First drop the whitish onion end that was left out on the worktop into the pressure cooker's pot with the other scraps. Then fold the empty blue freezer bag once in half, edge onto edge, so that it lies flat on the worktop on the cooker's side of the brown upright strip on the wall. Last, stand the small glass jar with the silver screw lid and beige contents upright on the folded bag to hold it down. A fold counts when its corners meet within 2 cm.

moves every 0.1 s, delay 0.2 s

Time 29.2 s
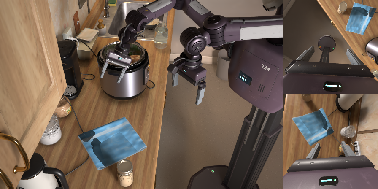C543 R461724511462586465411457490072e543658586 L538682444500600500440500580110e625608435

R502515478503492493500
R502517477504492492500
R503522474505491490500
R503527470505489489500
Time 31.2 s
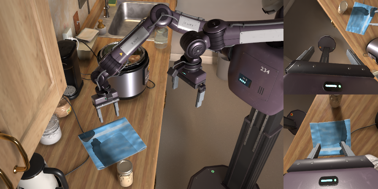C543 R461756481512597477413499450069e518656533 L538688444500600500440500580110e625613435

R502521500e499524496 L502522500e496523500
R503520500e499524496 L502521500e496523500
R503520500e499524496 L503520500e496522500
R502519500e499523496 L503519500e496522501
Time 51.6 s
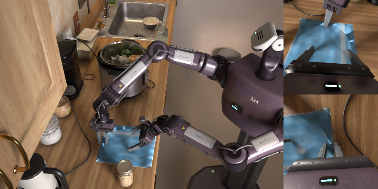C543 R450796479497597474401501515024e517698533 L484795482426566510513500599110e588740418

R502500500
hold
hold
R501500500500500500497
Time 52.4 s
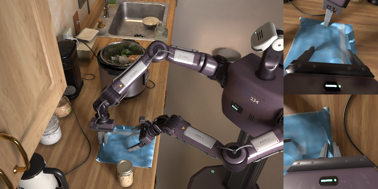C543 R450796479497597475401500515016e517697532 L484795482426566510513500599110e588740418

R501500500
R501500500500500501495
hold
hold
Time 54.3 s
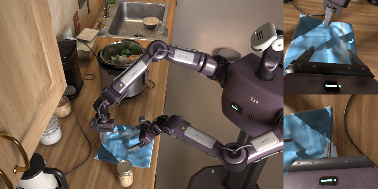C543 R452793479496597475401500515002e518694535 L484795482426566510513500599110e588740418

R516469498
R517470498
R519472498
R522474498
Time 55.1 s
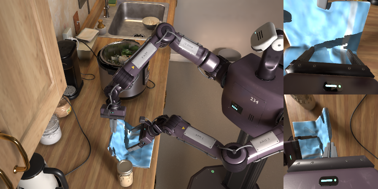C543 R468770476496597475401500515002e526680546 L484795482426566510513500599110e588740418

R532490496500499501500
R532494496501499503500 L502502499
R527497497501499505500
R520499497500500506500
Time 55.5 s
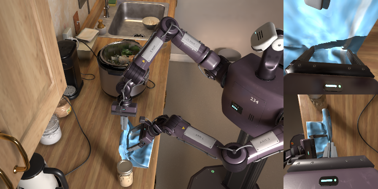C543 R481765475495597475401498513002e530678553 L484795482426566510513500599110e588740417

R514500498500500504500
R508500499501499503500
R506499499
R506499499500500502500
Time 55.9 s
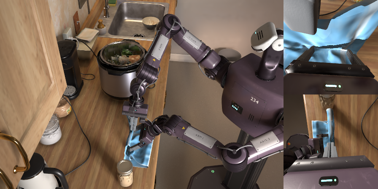C543 R489765474488596476401491513002e531677555 L484795482426566510513500599110e588740418

R507500499500500503500
R507500499500500503500
R506499499500500502500
R506500499500500502500 L503501499
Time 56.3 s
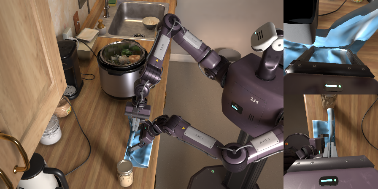C543 R491766473484596477402487512002e532677556 L484795482426566510513500599110e588740418

R506500499500500503500 L510495498
R506500500500500503500 L519489497
R507501500500500503500 L532489495
R507501500 L543495492
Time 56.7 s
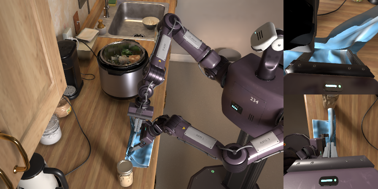C543 R492766473481595477402483513002e532677557 L487794482426567510513500599110e589741414

R507501499501500502500 L547497484e520507467
R506503499501500503500 L544496474e523502464
R508505499501500504500 L533494462e526498462
R511506499501499506500 L522492454e528495463
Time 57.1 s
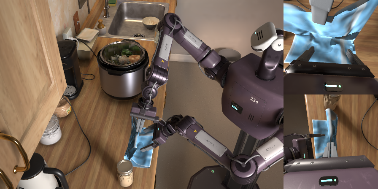C543 R495767473478595477403480512002e532677556 L504791476426567510513500599110e598743399

R515510499501499509500 L515491449e530492465
R519515498501500512500 L512490448e531489468
R520520498501500513500 L511490448
R519523498501499514500e487506474 L511490449
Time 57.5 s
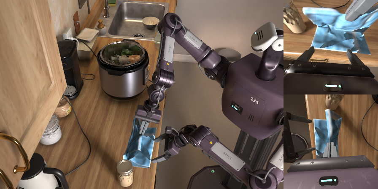C543 R500771472467592478406469511002e532675553 L513788455426567510513500599110e611740383

R516524498502499514500e480517471 L510491452
R511524499502500513500e479521467 L509492458
R508521500501500510500e484520468 L507494469
R506518500500500508500e487520474 L505495480
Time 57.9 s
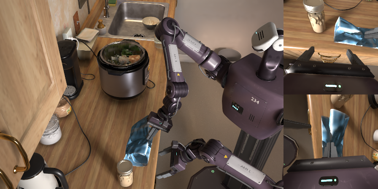C543 R507782471449584480414450509002e525681541 L517784434426567510513500599110e625736373

R505516500500500507500e488520477 L503497491
R504513501501500506500e492515477 L502499497
R502507500
R501502500500500501500
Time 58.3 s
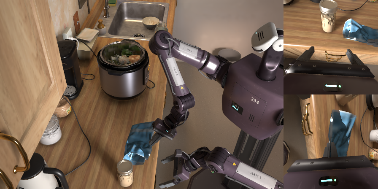C543 R509790471440577481420440509002e520688530 L519782426426567510513500599110e629735371

hold
hold
hold
hold
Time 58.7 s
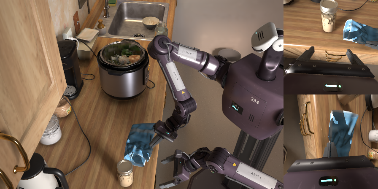C543 R509791471438576481422439509002e520689529 L519782426426567510513500599110e629735371

R500501501 L500500501
hold
hold
hold
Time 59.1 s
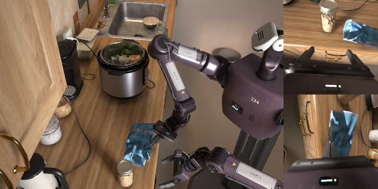C543 R509792471438576481422439509002e519689530 L519783426426567510513500599110e629735371

R500491501 L495502504
R499482501 L488506508499500500500
R498479501 L483508512498501500500
R497479501 L482508513498501501500
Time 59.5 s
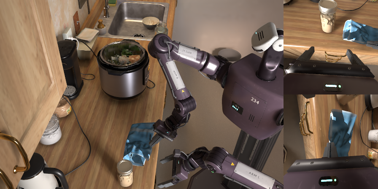C543 R508788471438576481422439509002e520687532 L516784428426567509513501599110e626736373

R498480500 L485506510498501501500
R499483500 L490504507
R500490500 L495502503
hold
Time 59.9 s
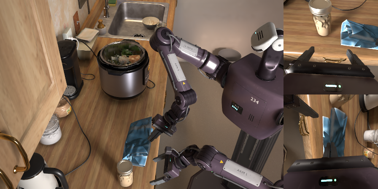C543 R507780472438576481421439509002e523683538 L509787432426567509515503599110e619738377

hold
hold
hold
hold
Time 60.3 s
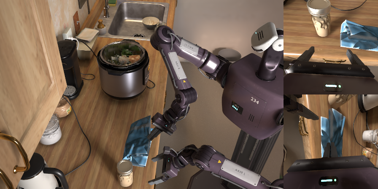C543 R507779471438576481422439509002e523683538 L508788432426567509515503599110e619738377

R502499500
hold
R502499499
hold
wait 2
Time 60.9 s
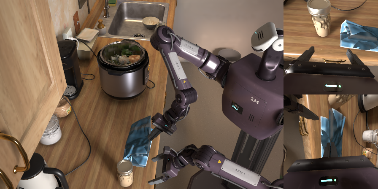C543 R507779471438576481422439509002e523682537 L508788432426567509515503599110e619738377

L493501501
L485503503e485498509
L480504504
L479504503
L485507502
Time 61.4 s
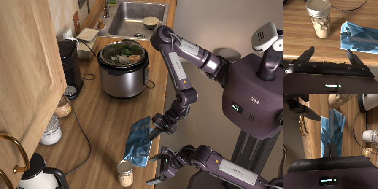C543 R507779471438576481422439509002e523683537 L504789433426567509515503599110e614737380

L492510502
L497510501
L500509500
R498497501500500497500 L504506499
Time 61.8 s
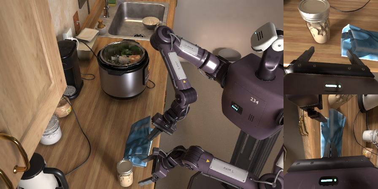C543 R507779471438576481421439509002e523683538 L497793434426567509515503599110e610739383

R494494501500500492500 L509502499
R491491502499501488500 L511501499
R489489502498501485500 L510501499
R486487502498500483500 L507501499
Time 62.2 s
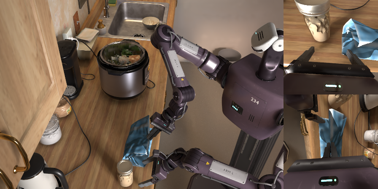C543 R505778472445581481417445509002e524684547 L499794434426566509515503599110e612740382

R484486502498500482500
R480484503498500483500
R475483503498500484500
R471485503498501484500
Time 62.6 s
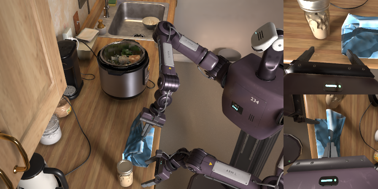C543 R498772473468592479405469511002e527688559 L501795434426566509515503599110e614741381

R469489504498501485500
R468494504499501488500
R467498504499501491500
R466502504499501495500
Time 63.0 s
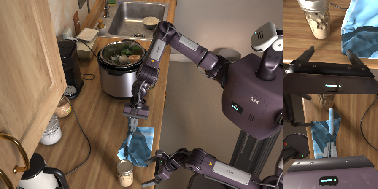C543 R484767475490596475401493512002e526688556 L500795434426566509515503599110e614741381

R466507504500501498500
R468513504
R470517504
R473521504
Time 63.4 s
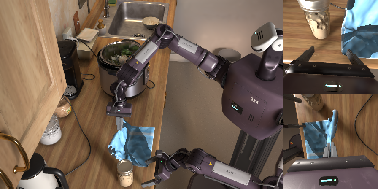C543 R468769476497597475401500514002e522688547 L500795434426566509515503599110e614741381

R477524503
R483526503500501501500
R488526502
R492522501
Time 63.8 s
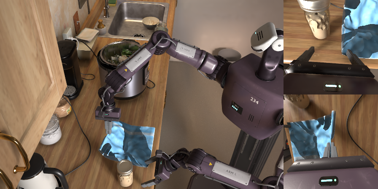C543 R457779478497597475401500514002e519693540 L500795434426566509515503599110e614741381

R495517501
R498508500
hold
R502499500
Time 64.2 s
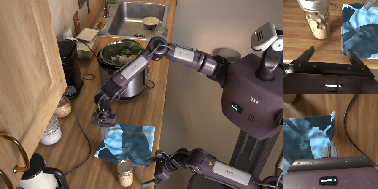C543 R453788479496597475401500514002e517697538 L500795434426566509515503599110e614741381

hold
hold
hold
L503490499
L504480501e496488499
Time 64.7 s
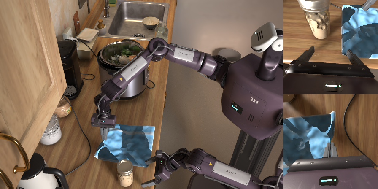C543 R452789479496597475401500514002e517698538 L501795434426566509515503599110e614741381

L503478512e492491503
L503484526500500500500e486497510
L502492541501499499500e479503518
L500496550e475505523
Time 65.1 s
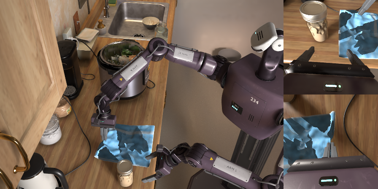C543 R453789479496597475401500514002e517697538 L502787439426567509515503599110e611737382

L499500553501499500500e473505529
L496500552502499500500e474505531
L487500549e473504536
L477501545e472501542
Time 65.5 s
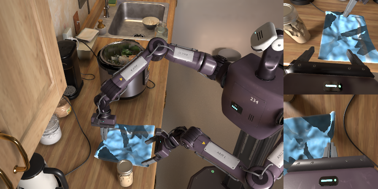C543 R452789479496597475401500514002e517697538 L500787462426567509513501599110e600740395

L468502536e474497544
L463502527e478494543
L468503518e484495537
L477505512e489497530
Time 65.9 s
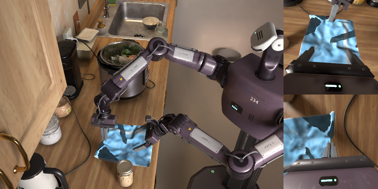C543 R452789479496597475401500514002e517697538 L487788479427567509513500599110e589739413

L487509506e494500520
L495511502
L500513500
L501513499
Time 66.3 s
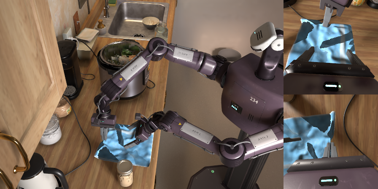C543 R452789479496597475401500514002e517697538 L479792483427567509513500599110e586739422

L501507499
L502503499500500500500
hold
hold
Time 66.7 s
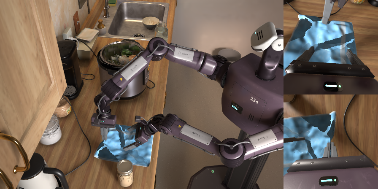C543 R453788479496597475401500514002e517697538 L479795483426566510513500599110e586740423

R501499500
R503494500
R507484499
R512477498
R516473498e504491508
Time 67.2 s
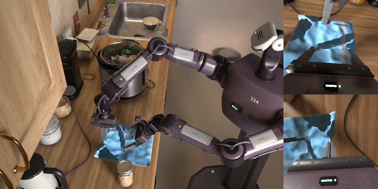C543 R453787479496597475401500515002e518696539 L479795483426566510513500599110e586740423

R519473498
R523476497500499499500
R526479497
R528481497
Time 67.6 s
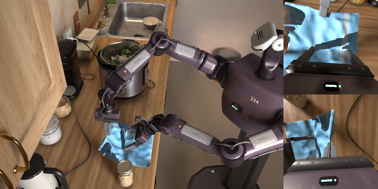C543 R460776478496597475401500514002e520691545 L479795483426566510513500599110e586740423

R530485496
R531489496500499500500
R528492496500499502500
R523495497500500503500
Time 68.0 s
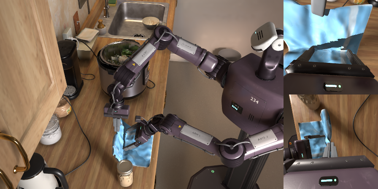C543 R472769476496597475401500514002e523688552 L479795483426566509513500599110e586740423

R517497498500500503500
R511497498500499503500
R508498498500499503500
R508499498500500504500
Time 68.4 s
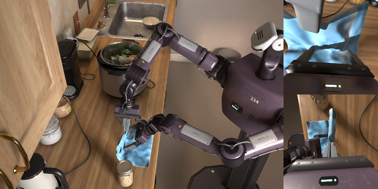C543 R481768475492597476401495513002e525688556 L479795483426566509513500599110e586740422

R508499498500500504500 L505499498
R508499499500500503500 L511492498
R509500499500500503500 L520488497
R509501500501500504500 L532488495
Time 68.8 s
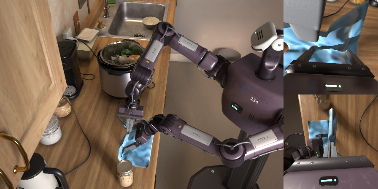C543 R484768474487596476401490512002e526688558 L480794483426567510513500599110e587740420

R509501500501500504500 L541492492e512503471
R509502499500500503500 L545494487e516505468
R509505499500500504500 L541494479e519504467
R512507499501500506500 L533494469e522502465
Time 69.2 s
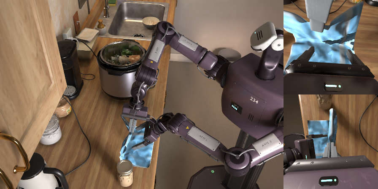C543 R487769474482595476402484512002e526689559 L494790480426567510513500599110e593742407

R517509498502499509500 L525493460e524498464
R521512497502499512500 L519493455e526496465
R522516497501500514500 L515493453e527494468
R521520498501500515500 L513493453e528493471
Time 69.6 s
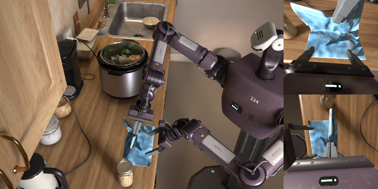C543 R492773473471593478404473511002e526689558 L507788465426567510513500599110e603742391

R519522499502499515500e491500477 L512493454e530493473
R516522499502499514500 L513494453e531493476
R512521498501500512500 L512494456e530493479
R508519499501500509500 L511494462e526493483
